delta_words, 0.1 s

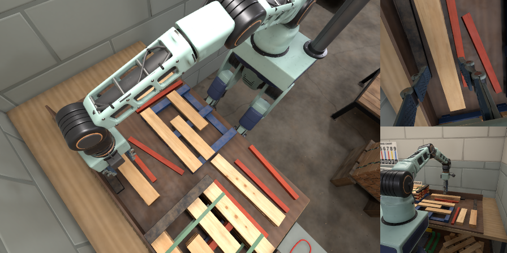R -164 611 147, 1 100 1, 72 -2 69, 59. Base. Camera 1535, 8 91 42, 100 -8 0

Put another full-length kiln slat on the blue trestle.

R up 1 ccw 1 B500500500
